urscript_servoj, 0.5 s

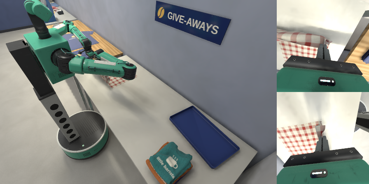R joints 77 42 -93 137 -108 90 9, 370 -134 174, 5 0 -100, -100 6 -5, 2. L joints 86 44 -103 135 74 -81 -90, 388 143 174, 5 -2 -100, 6 100 -1, 2. Torso joints 707. Base. Camera -102 -1144 950, 48 55 -69, 75 -66 0
servoj([1.3362, 0.7369, -1.6207, 2.3939, -1.8912, 1.5630, 0.1565]) # right
rq_move(250) # right
servoj([1.5062, 0.7611, -1.7890, 2.3595, 1.2958, -1.4080, -1.5773]) # left
rq_move(250) # left
set_torso([0.707])
set_base([0.000, 0.000, 0.0000])

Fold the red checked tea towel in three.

servoj([1.3218, 0.7592, -1.6143, 2.2312, -1.8039, 1.5181, -0.0213]) # right
rq_move(255) # right
servoj([1.5035, 0.7519, -1.8054, 2.1918, 1.4065, -1.3784, -1.7515]) # left
rq_move(255) # left
set_base([0.000, 0.000, -0.0001])
